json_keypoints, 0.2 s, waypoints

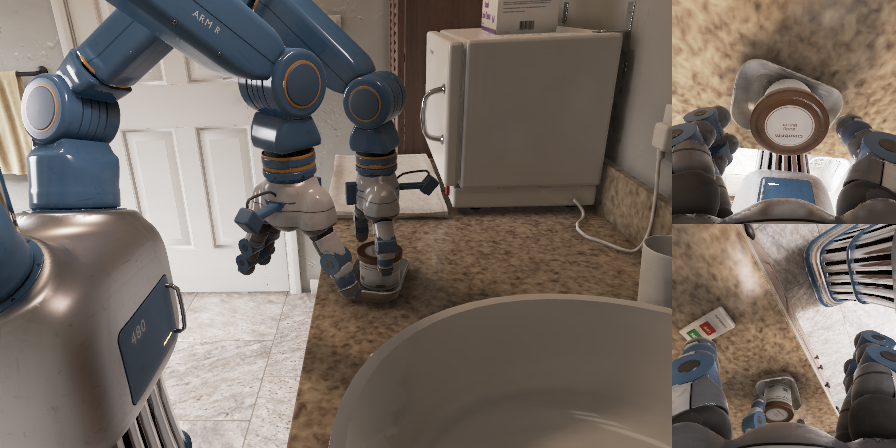R 438 -113 120, 0 0 -100, -87 50 0, 115, tips 0 -72 115, 15 71 117, -15 70 117. L 535 55 71, 0 0 -100, 18 -98 0, 90, tips 0 57 116, 15 -55 117, -15 -56 117. Camera 534 -662 408, -8 92 -39, 100 6 -5
{"right": {"points": [438.3, -112.4, 240.1, 496.6, -146.4, 120.2, 380.2, -78.9, 120.0], "thumb": [0.0, -72.0, 115.5], "index": [15.5, 70.7, 117.4], "middle": [-15.0, 70.2, 117.2]}, "left": {"points": [535.1, 54.3, 191.2, 545.0, 0.6, 71.0, 525.0, 109.0, 71.4], "thumb": [0.0, 57.3, 115.7], "index": [15.2, -55.4, 117.5], "middle": [-15.5, -55.6, 117.3]}}

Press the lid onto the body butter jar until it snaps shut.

{"right": {"points": [438.2, -112.4, 240.1, 496.5, -146.4, 120.3, 380.1, -78.9, 120.0], "thumb": [0.0, -72.1, 115.5], "index": [15.6, 70.8, 117.3], "middle": [-15.7, 70.7, 117.5]}, "left": {"points": [535.9, 50.1, 201.8, 545.9, -4.0, 81.6, 525.7, 105.1, 82.0], "thumb": [0.0, 58.0, 115.1], "index": [15.2, -55.8, 116.9], "middle": [-15.4, -55.9, 117.3]}}
